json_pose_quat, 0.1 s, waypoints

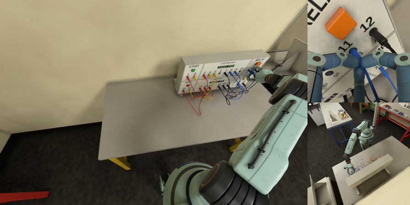R 593 -600 207, 88 -13 -45, -47 -28 -84, 6, tips 0 -8 131, 10 7 130, -11 7 130. Base. Head -9 54. Camera 38 200 762, 58 -9 -81, -15 -99 0
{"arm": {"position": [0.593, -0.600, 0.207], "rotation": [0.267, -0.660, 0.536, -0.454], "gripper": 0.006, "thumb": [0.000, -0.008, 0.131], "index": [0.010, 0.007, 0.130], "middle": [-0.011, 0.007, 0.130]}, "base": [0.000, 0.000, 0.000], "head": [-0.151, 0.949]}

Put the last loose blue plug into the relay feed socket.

{"arm": {"position": [0.599, -0.597, 0.205], "rotation": [0.265, -0.661, 0.537, -0.452], "gripper": 0.000, "thumb": [0.000, -0.007, 0.131], "index": [0.008, 0.005, 0.130], "middle": [-0.008, 0.005, 0.130]}, "head": [-0.148, 0.948]}
